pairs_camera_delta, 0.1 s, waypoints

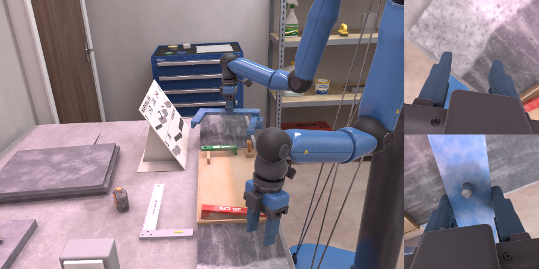R 134 -111 1574, 9 91 41, 25 -42 87, 48. L 137 230 806, -6 93 36, -55 -33 76, 48. Base. Camera 689, -5 -91 -41

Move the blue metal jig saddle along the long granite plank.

R: position x=-8 y=-28 z=+62 rotation rx=-0.8 ry=-6.7 rz=-2.8 grip=-10 | L: position x=+1 y=+0 z=-1 | base forward=+0 left=+0 turn_left=+0.0
